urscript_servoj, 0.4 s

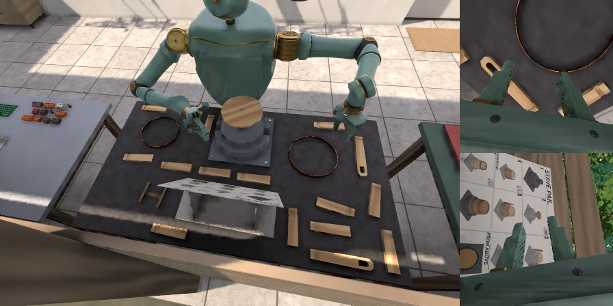R joints 46 49 -61 133 -4 -32 -24, 489 -50 218, 70 71 -3, -8 12 99, 30. L joints 116 99 -99 117 -127 107 -71, 386 496 185, 17 1 -99, -81 -57 -15, 56. Torso joints 266. Base. Camera 995 186 943, -51 -14 -85, -17 98 -6
servoj([0.8015, 0.8588, -1.0591, 2.3145, -0.0716, -0.5662, -0.4256]) # right
rq_move(186) # right
servoj([2.0332, 1.7214, -1.7276, 2.0345, -2.2104, 1.8617, -1.2451]) # left
rq_move(124) # left
set_torso([0.266])
set_base([0.000, 0.000, 0.0000])

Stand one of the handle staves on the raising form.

servoj([0.7940, 0.8558, -1.0581, 2.3073, -0.0807, -0.5588, -0.4257]) # right
servoj([2.0313, 1.7516, -1.8969, 1.7954, -2.2122, 1.7365, -1.0792]) # left
set_torso([0.268])
set_base([0.000, 0.000, 0.0001])
